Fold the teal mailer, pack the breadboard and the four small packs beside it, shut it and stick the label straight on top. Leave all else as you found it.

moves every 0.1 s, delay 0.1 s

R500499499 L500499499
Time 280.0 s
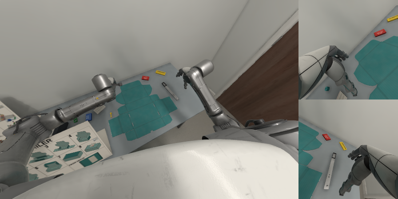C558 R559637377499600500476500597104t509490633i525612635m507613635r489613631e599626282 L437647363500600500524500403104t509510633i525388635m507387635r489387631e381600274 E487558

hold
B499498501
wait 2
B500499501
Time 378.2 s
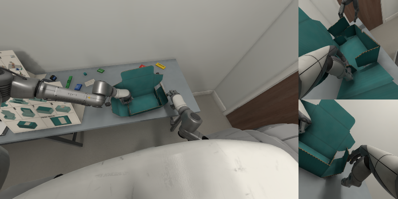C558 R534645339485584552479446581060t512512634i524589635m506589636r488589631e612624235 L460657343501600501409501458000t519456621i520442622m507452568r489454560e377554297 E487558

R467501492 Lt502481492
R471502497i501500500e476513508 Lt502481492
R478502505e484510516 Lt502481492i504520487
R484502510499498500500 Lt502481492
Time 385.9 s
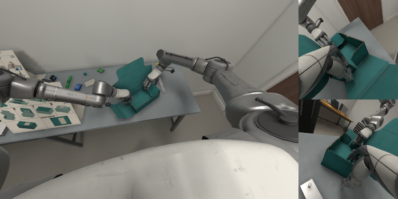C558 R506656378488599489422484439066t512513634i525594635m507596635r489595631e580580339 L460657342500600501409500458000t519457621i520442622m507452568r489453560e377554296 E487558

R497500497501501498500t500505500i499494500m500495500r500499500 Lt501481491
R497500498501501498500t500505500i499494500m500495500r500499500 Lt501481491
R498501499501501498500t500504499i500495500m500496500r500499500 Lt501481491
R499502499502502498500t500504499i500495500m500495500r500499500 Lt501481491
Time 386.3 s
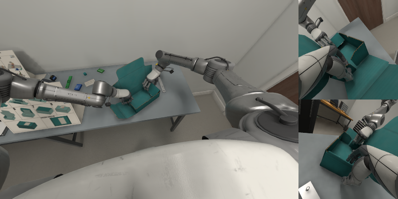C558 R505656377490599490421486440055t513518634i525589635m507591635r489594631e581579339 L460657342500600501409500458000t519457621i520442622m507452568r489453560e377554296 E487558

R500503499503502498500t500504500i500495500r500499500 Lt501481491
R500504499503502497500t500503500i500495500m500496500r500499500 Lt501481491
R500504499502502497500t500503500i500495500m500496500r500499500 Lt501481491
R500504499502502497500t500503500i500495500m500496500r500499500 Lt501481491
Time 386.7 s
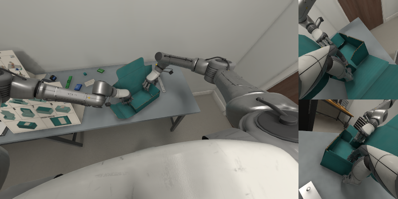C558 R505658377494600493419491442046t514523634i525584635m507586635r489593631e582579339 L460657342500600501409500458000t519457621i520442622m507452568r489453560e377554296 E487558

R501504500503502497500t500503500m500496500r500499500 Lt501481491
R501503500503500497500t500504500i499496500m500496500r500499500 Lt501481491
R501502500502498497500i499496500r500499500 Lt501481491
R501501499502495498500t500503499i500496499m500496499r500499500 Lt501481491
